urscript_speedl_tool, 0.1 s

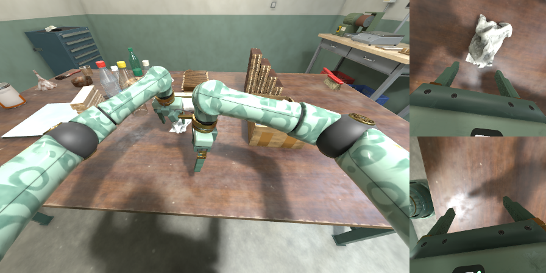R -30 368 295, -21 98 -3, -12 0 99, 110. L -142 384 497, 3 98 20, 100 -2 -7, 82. Camera 1257, 0 70 72, 100 0 0

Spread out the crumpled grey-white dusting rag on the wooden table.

speedl(in_tool([0.000, 0.000, 0.000, 0.00, 0.00, 0.00]), a=5) # right
rq_move(0) # right
speedl(in_tool([0.006, 0.009, 0.129, 0.01, -0.02, -0.04]), a=5) # left
rq_move(100) # left
